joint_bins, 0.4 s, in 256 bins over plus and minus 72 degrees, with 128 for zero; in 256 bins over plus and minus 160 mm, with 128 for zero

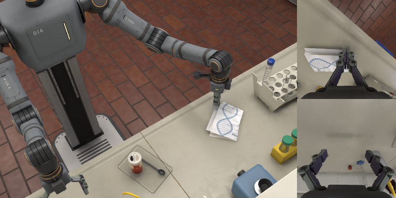R joints 44 0 82 0 -111 0, 642 -217 1016, 27 0 -96, 0 100 0, 106. L joints 35 34 71 29 -108 26, 545 461 926, 1 0 -100, -61 80 0, 0. Torso joints 739. Camera 1173 -160 2029, -56 28 -78, 53 84 -8

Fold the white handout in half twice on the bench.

128 128 128 128 128 128 255 128 127 125 127 130 127 0 128
